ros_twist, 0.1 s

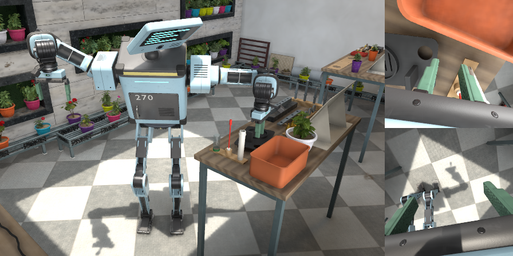R 418 -387 306, 0 0 -100, 0 -100 0, 110. L 384 524 136, 0 3 -100, 85 -53 -2, 34. Base. Camera 1705 228 807, -90 -1 -44, -2 100 1

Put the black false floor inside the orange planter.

right_twist: {linear: {x: 0.000, y: 0.000, z: 0.000}, angular: {x: 0.00, y: 0.00, z: 0.00}}
right_gripper: {position: 0.110}
left_twist: {linear: {x: -0.203, y: -0.040, z: -0.028}, angular: {x: -0.07, y: -0.01, z: 0.24}}
left_gripper: {position: 0.034}
cmd_vel: {linear: {x: 0.000, y: 0.000}, angular: {z: 0.00}}
